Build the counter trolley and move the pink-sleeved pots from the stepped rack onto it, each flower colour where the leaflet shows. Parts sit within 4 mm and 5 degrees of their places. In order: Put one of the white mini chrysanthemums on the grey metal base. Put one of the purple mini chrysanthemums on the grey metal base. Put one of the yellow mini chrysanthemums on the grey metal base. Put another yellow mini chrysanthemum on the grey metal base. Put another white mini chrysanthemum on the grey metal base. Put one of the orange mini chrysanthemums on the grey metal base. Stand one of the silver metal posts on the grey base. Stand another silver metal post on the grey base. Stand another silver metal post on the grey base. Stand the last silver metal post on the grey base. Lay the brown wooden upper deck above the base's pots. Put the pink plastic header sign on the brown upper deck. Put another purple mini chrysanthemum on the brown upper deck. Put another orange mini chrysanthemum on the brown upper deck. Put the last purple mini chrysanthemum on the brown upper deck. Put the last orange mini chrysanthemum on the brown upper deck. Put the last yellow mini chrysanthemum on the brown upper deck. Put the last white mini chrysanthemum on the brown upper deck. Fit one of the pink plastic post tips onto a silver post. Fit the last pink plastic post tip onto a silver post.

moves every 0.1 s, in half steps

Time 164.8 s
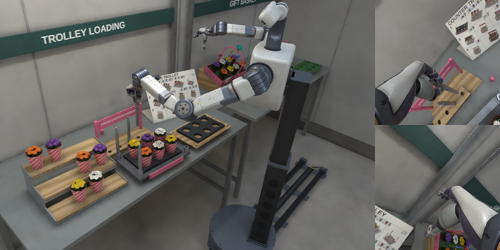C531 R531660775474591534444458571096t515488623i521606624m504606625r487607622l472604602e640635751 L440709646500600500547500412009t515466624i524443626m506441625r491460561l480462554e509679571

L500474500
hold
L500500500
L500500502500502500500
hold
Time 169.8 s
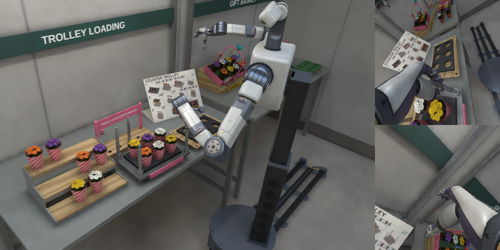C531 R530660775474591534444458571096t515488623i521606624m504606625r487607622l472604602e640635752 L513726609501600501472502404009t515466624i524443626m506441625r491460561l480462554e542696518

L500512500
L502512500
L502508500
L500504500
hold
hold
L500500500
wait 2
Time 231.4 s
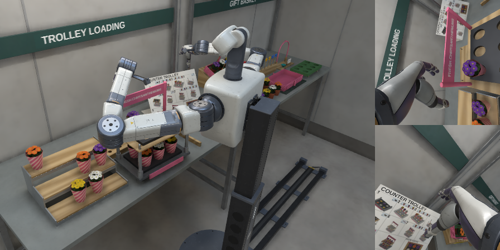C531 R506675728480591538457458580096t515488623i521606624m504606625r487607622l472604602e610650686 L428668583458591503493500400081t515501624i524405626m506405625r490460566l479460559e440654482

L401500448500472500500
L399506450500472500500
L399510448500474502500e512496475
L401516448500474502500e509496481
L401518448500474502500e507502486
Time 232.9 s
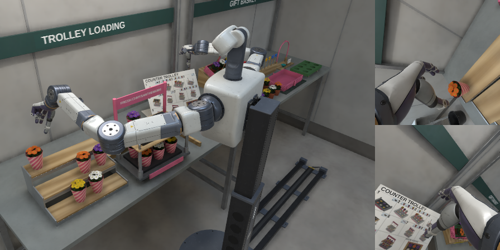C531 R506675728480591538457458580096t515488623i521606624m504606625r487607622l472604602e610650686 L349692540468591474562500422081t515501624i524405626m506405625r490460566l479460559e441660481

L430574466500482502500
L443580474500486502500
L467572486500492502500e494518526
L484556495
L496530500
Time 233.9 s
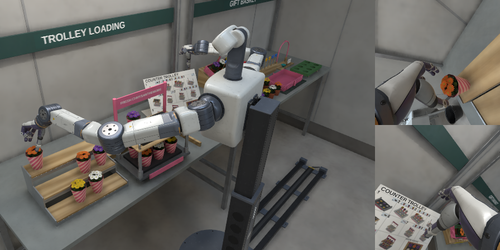C531 R506675728480591538457458580096t515488623i521606624m504606625r487607622l472604602e610650686 L339712535470591471569500428081t515501624i524405626m506405625r490460566l479460559e439666490

L502550502
L500552500
L500546500
L500534500
L500518500
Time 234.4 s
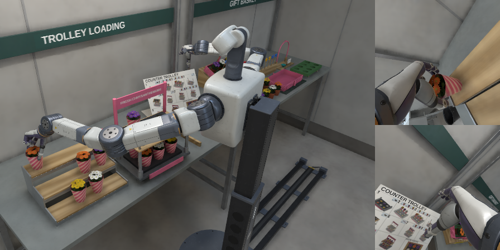C531 R506675728480591538457458580096t515488623i521606624m504606625r487607622l472604602e610650686 L339723535470591471569500428081t515501624i524405626m506405625r490460566l479460559e440671491

hold
hold
hold
Lt500488500i500511500m500512500
hold
Lt500497500i499500500m500501500
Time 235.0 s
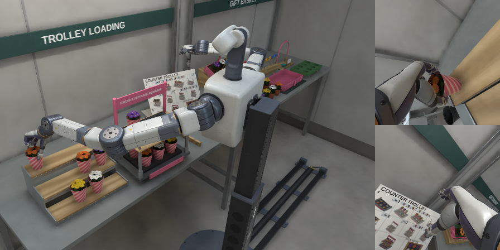C531 R506675728480591538457458580096t515488623i521606624m504606625r487607622l472604602e610650686 L339723535470591471569500428065t515493624i524414626m506413626r490460566l479460559e440671491

Lt500497500i499497500m500499499
Lt500491500i499500500m500502499r500500497l500500498
Lt501485500i500508500m500508499
Lr500500497l501500497
Lt500487499i500507500m500510499r500500497
Ll501499498
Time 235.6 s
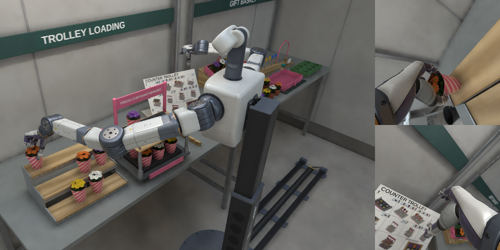C531 R506675728480591538457458580096t515488623i521606624m504606625r487607622l472604602e610650686 L339723535470591471569500428063t515491625i524413626m506412625r490460562l479460556e440671491

Lr500500497l500500498
Lt500486499l500500498
Lr500499497l500500498
hold
L502486500r500499498l500499498
L502464500
L514442505500502500500
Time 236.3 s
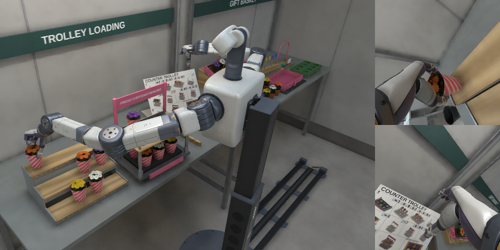C531 R506675728480591538457458580096t515488623i521606624m504606625r487607622l472604602e610650686 L339720535469591471569500428063t515491625i524414626m506412625r490459557l478459552e440670491

L533430510500506500500r500499499l500499499
L555422513500510500500e511472445
L569422516500514500500e514466441
L579422523500516500500r499499499
L580426527500516498500
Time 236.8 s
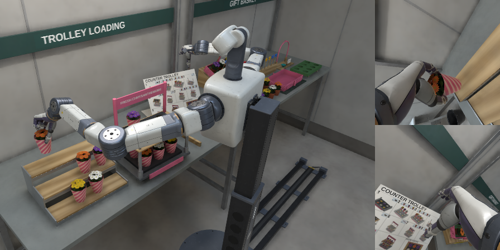C531 R506675728480591538457458580096t515488623i521606624m504606625r487607622l472604602e610650686 L353701539466590474561501421063t515491625i524414626m506412625r490458556l478458551e443663477

L582428529500516498500
L584428531500518498500
L586432531500518498500
L586434533500518498500
L586436537500518498500
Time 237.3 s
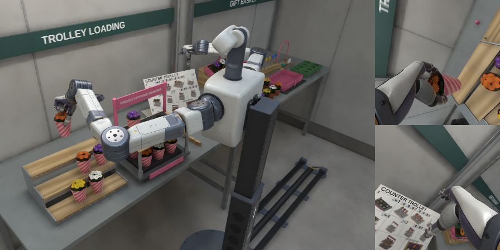C531 R506675728480591538457458580096t515488623i521606624m504606625r487607622l472604602e610650686 L375682548463591480548500412063t515491625i524414626m506412625r489458556l478458551e447657469

L586438539500518498500
L588438542500520498500
L587442544500520500500
L587446548500520500500
L587448550500520498500e487478523
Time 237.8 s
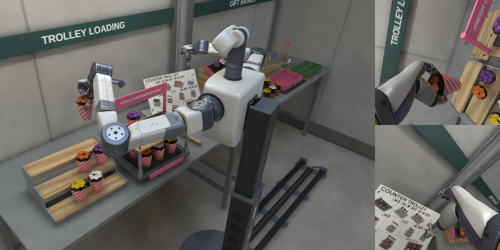C531 R506675728480591538457458580096t515488623i521606624m504606625r487607622l472604602e610650686 L396668558459590486534501406063t515491625i524414626m506412625r489458556l478458551e446654470

L589452552500520498500e484476527
L589456556500522498500
L589462558500522498500
L588466560500522500500
L588472564500522500500
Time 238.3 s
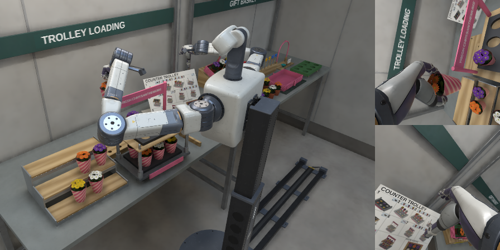C531 R506675728480591538457458580096t515488623i521606624m504606625r487607622l472604602e610650686 L422655574458590495513500401063t515491625i524414626m506412625r489458556l478458551e441648480

L588482566500522498500
L586494569500522498500
L584508569500522500500e484490563
L580524569500520500500
L574542567500520500500
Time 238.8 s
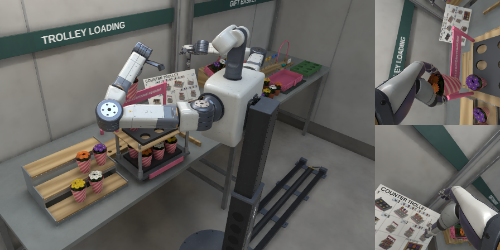C531 R506675728480591538457458580096t515488623i521606624m504606625r487607622l472604602e610650686 L444655592458590503494500400063t515491625i524414626m506412625r489458556l478458551e436646497

L564562560500518500500
L553578549500514500500
L542592541500512498500
L530600530502510498500
L521606519502506500500
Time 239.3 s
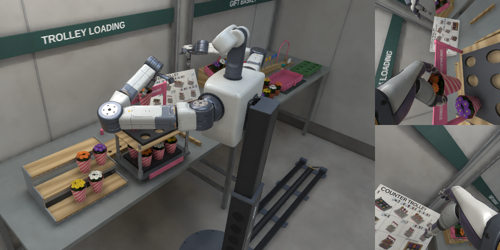C531 R506675728480591538457458580096t515488623i521606624m504606625r487607622l472604602e610650686 L458677605459591508481500402063t515491625i524414626m506412625r489458556l478458551e436657508

L513604511500504500500e506556494
L508592506e507546490
L504570502
L502544500
hold
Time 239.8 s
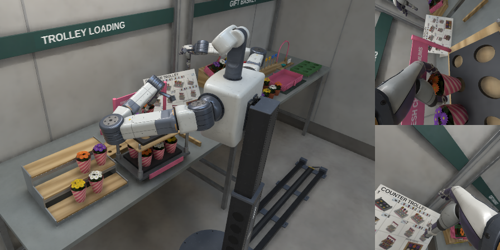C531 R506675728480591538457458580096t515488623i521606624m504606625r487607622l472604602e610650686 L460698607459591508479500402063t515491625i524414626m506412625r489458556l478458551e437668507

L500502500
hold
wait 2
L500500500
L500504498
L500508498
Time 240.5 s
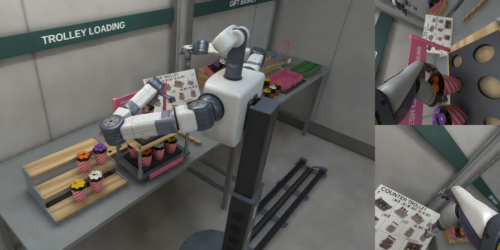C531 R506675728480591538457458580096t515488623i521606624m504606625r487607622l472604602e610650686 L460699607459591508479500402063t515491625i524414626m506412625r489458556l478458551e437669507

L500512498
L500512498
L500512500
L500510500
L500512500
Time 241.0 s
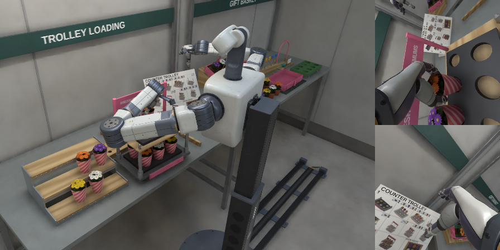C531 R506675728480591538457458580096t515488623i521606624m504606625r487607622l472604602e610650686 L460702606459591508479500402063t515491625i524414626m506412625r489458556l478458551e438671506

L500512500
L500512500
L500510500
L500508500
hold
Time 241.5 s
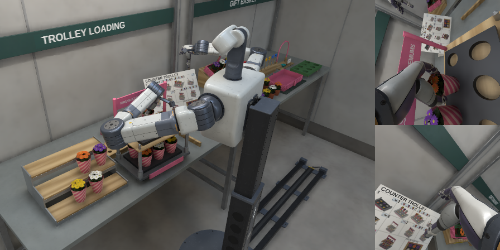C531 R506675728480591538457458580096t515488623i521606624m504606625r487607622l472604602e610650686 L460705606459591509479500402063t515491625i524414626m506413625r489458556l478458551e438672505

L502502500500500500500
L500500500
hold
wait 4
Lt500492500i499503500m500505500
Lt500499500i500501500m500501500
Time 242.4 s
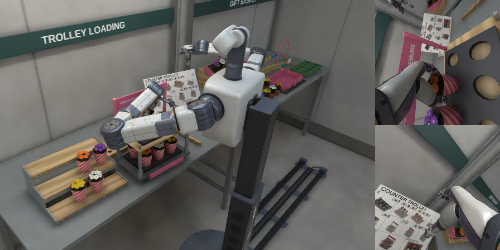C531 R506675728480591538457458580096t515488623i521606624m504606625r487607622l472604602e610650686 L460705606459591509479500402064t515492625i523414626m506412625r489458556l478458551e438672505

Lt500502500i500498500m500498500
Lt500503500i500496500m500496500
Lt500508500i500492500m500492500r500501501l500501501
Lt500509500i500494500m500494500r501503503l500500503
Lt500506500m500497500r500502506l500501504
Lr500501505l501503504
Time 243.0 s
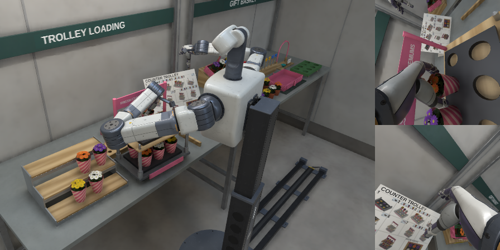C531 R506675728480591538457458580096t515488623i521606624m504606625r487607622l472604602e610650686 L460705606459591509479500402081t515501625i523406626m506405625r490460559l478459554e438672505

Ll501502505
Lr500500502
Lr500500502
Lr500500502l501500502
Lr500500502
L500490500r500500502l500500501
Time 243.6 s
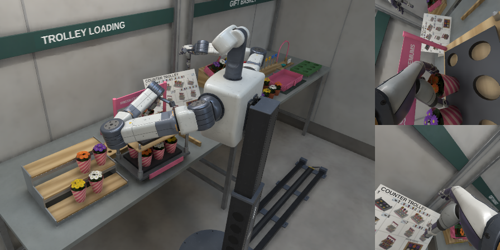C531 R506675728480591538457458580096t515488623i521606624m504606625r487607622l472604602e610650686 L460704606459591509479500402081t515502625i523406626m506405625r490460565l479461560e438672505

L500466500
L498440496
L493420484
L484414467
L475418446
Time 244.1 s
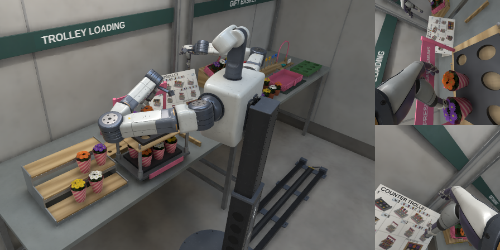C531 R506675728480591537457458580096t515488623i521606624m504606625r487607622l472604602e610650686 L458689603459591509479500402081t515501625i523406626m506405625r490460566l478461560e437664504

L464428432
L455438425
L447446425
L438454428
L428464431
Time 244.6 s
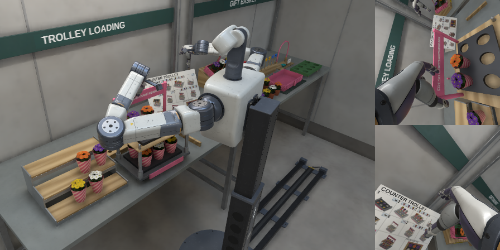C531 R506675728480591538457458580096t515488623i521606624m504606625r487607622l472604602e610650686 L445672584459591509479500402081t515501625i523406626m506405625r490460566l478461560e440656482

L422476435e531488428
L414490439e530494438
Re500498500 L409504448e527498450
L407522456e522508461
L410542466e515512477
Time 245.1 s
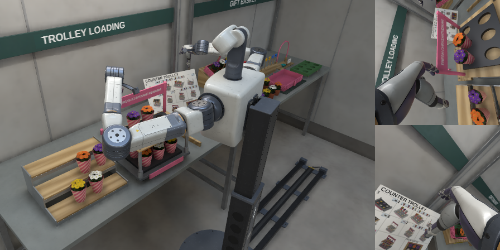C531 R506675728480591538457458580096t515488623i521606624m504606625r487607622l472604602e610650686 L420672568459591509479500402081t515501625i523406626m506405625r490460566l478461560e448655467

L419562475
L433576484
L447588489
L462598492
L476602495
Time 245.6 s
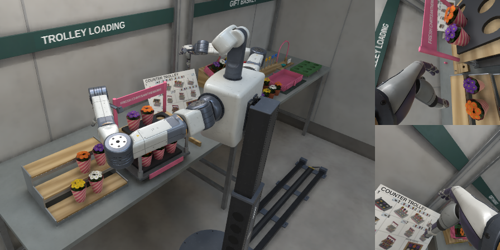C531 R506675728480591538457458580096t515488623i521606624m504606625r487607622l472604602e610650686 L405695564459591509479500402081t515501625i523406626m506405625r490460566l478461560e450661464

L488604497
L496606500
L500600502
L502590502e504522502
L502568500e502516504
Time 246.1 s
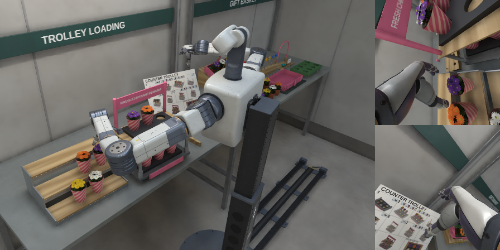C531 R506675728480591538457458580096t515488623i521606624m504606625r487607622l472604602e610650686 L404721564459591509479500402081t515501625i523406626m506405625r490460566l478461560e452668464

L500546500e502512502
L500522500e500504502
hold
hold
hold
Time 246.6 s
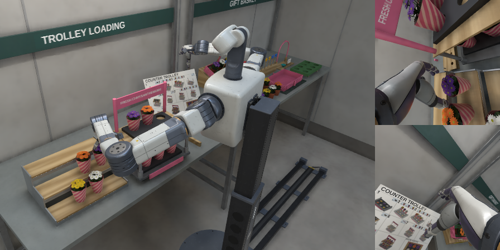C531 R506675728480591538457458580096t515488623i521606624m504606625r487607622l472604602e610650686 L404725564459591509479500402081t515501625i523406626m506405625r490460566l478461560e452670464

L500516500
L498534500
L500548500
L500550500
L500544500
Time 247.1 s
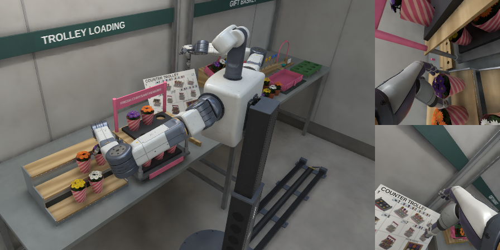C531 R506675728480591538457458580096t515488623i521606624m504606625r487607622l472604602e610650686 L404735564459591509479500402081t515501625i523406626m506405625r490460566l478461560e452673466

L500532500
L500518500
hold
L500500500
hold
Lt500496500i500504500m500506500
Lt500489500i500510500m500512500
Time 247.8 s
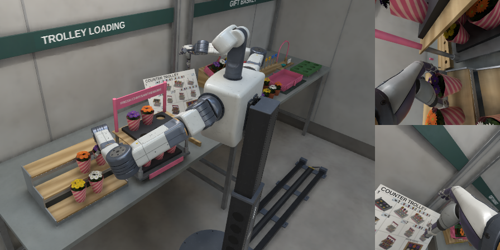C531 R506675728480591538457458580096t515488623i521606624m504606625r487607622l472604602e610650686 L404738564459591509479500402079t515501625i523407626m506406625r490460566l478461560e452675466

Li500510500
Lt500497499i500503499m500505500
Lt500501500i500498500m500501500
Lt500495500i500501500m500503500r500500499l501500499
Lt500488500i500505500m500505499r500500497l501500497
Lt500485500i500507500m500507499
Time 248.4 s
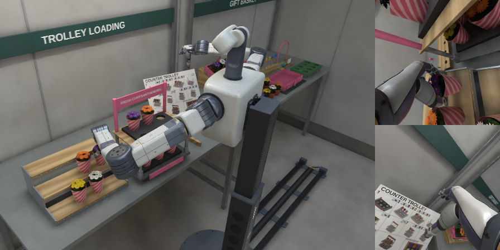C531 R506675728480591538457458580096t515488623i521606624m504606625r487607622l472604602e610650686 L404738564459591509479500402064t515494624i524415626m506414625r490460565l479461559e452675466

Lr500500497l501500497
Lt500485499i499507500m500509499r500500497l501500497
hold
Lr500500497l500500498
Lr500499497l500500498
L500494500
L500472500r500499498l500499498
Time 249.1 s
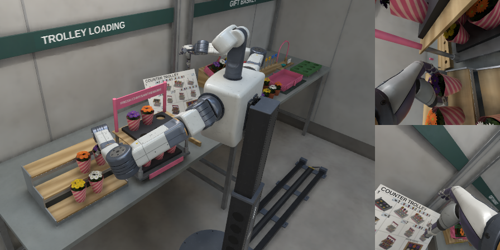C531 R506675728480591538457458580096t515488623i521606624m504606625r487607622l472604602e610650686 L404738564459591509479500402063t515493624i523416626m506415625r490460558l479461554e452675466

L504444500
L518420499
L536408496r500499499l500499499
L550402497
L562408498
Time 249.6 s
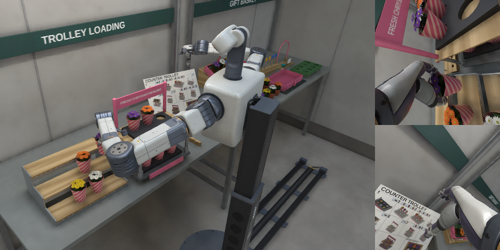C531 R506675728480591538457458580096t515488623i521606624m504606625r487607622l472604602e610650686 L409720564458590509479500402063t515493624i523416626m506415625r490459557l478459552e453667461

L568414502r499498499l500499499
L572418504
L574420507
L575422511
L577422517e487478511
